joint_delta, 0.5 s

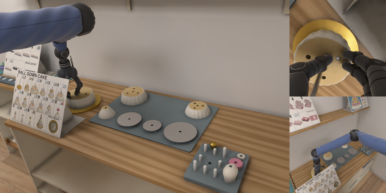R joints 85 6 -107 75 -66 -1 25, 834 132 98, 5 9 -99, -70 72 2, 21, tips 0 -23 177, 15 20 178, -15 22 178. Torso joints 907. Base. Camera -64 -999 788, 72 49 -49, 52 -85 -10

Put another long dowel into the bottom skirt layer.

R512505509512487505506501t500500500i500500500m500500500 B500500500
